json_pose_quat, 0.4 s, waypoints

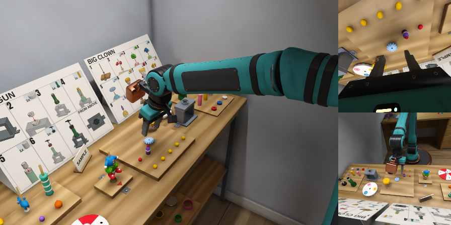R 693 81 78, 30 5 -95, -16 99 0, 53. Camera 50 528 645, 65 -54 -54, -64 -77 -1
{"arm": {"position": [0.693, 0.081, 0.078], "rotation": [0.153, -0.082, 0.985, 0.013], "gripper": 0.053}}

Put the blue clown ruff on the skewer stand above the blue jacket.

{"arm": {"position": [0.716, 0.074, 0.016], "rotation": [0.153, -0.078, 0.985, 0.010]}}
